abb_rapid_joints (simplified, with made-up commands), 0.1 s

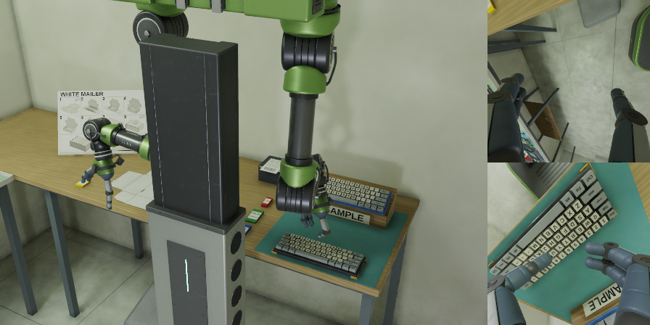R joints -14 -19 100 -21 -106 -42, 297 -193 887, 7 11 -99, 58 81 13, 44, tips 0 -32 131, 12 30 132, -12 30 132. L joints 91 -14 112 -13 -115 -18, 46 524 976, -4 36 -93, -27 -90 -33, 126, tips 0 75 145, 12 -74 147, -12 -74 147. Torso joints 833. Base. Camera -1126 -686 1933, 78 42 -47, 47 -88 0
T_ROB_R: MoveAbsJ [-14.1,-18.6,99.6,-21.2,-105.8,-41.8], v10, fine, tool0;
T_ROB_R: g_MoveTo 44.4;
T_ROB_R: Set_thumb [0.0,-31.8,131.0];
T_ROB_R: Set_index [11.5,29.9,132.0];
T_ROB_R: Set_middle [-11.5,29.6,132.0];
T_ROB_L: MoveAbsJ [91.4,-14.5,111.7,-13.4,-114.6,-18.0], v10, fine, tool0;
T_ROB_L: g_MoveTo 126.1;
T_ROB_L: Set_thumb [0.0,75.2,145.4];
T_ROB_L: Set_index [11.5,-74.1,146.5];
T_ROB_L: Set_middle [-11.5,-74.1,146.5];
Set_torso [833.4];
Set_base [0.0,0.0,0.0];

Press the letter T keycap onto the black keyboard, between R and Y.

T_ROB_R: MoveAbsJ [-12.9,-23.1,109.9,-23.8,-107.6,-50.9], v500, fine, tool0;
T_ROB_R: g_MoveTo 62.4;
T_ROB_R: Set_thumb [0.0,-42.6,141.9];
T_ROB_R: Set_index [11.5,42.6,143.3];
T_ROB_R: Set_middle [-11.5,42.3,143.3];
T_ROB_L: MoveAbsJ [91.3,-14.5,111.7,-13.4,-114.6,-17.9], v10, fine, tool0;
Set_base [0.1,0.0,0.0];
